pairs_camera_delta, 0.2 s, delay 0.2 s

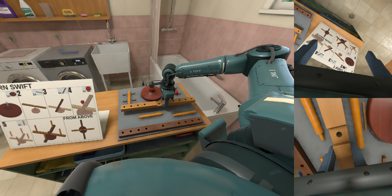R 107 28 606, 0 73 69, -17 -68 72, 33. L -351 -61 70, 0 73 69, -87 34 -36, 110. Base. Head -29 43. Camera 495, 0 -73 -69

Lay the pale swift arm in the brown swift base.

R: position x=-4 y=-28 z=-19 rotation rx=+0.0 ry=+1.1 rz=+1.7 grip=-12 | L: position x=+0 y=+0 z=+0 | base forward=+0 left=+0 turn_left=+0.0
